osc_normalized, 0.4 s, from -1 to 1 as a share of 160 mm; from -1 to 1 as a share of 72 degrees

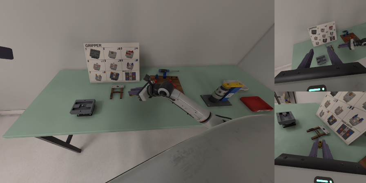R 544 -158 71, 69 44 -57, 53 -85 0, 17. L 455 190 439, 69 -43 -59, -53 -85 0, 60. Base. Head -23 48. Camera 143 -31 529, 62 -26 -74, -39 -92 0

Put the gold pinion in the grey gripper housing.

[-0.022, 0.595, 0.095, -0.005, 0.000, 0.117, 0.99, 0.000, 0.000, 0.000, 0.000, 0.000, 0.000, 0.06, 0.000, 0.000, 0.000, 0.000, 0.000]
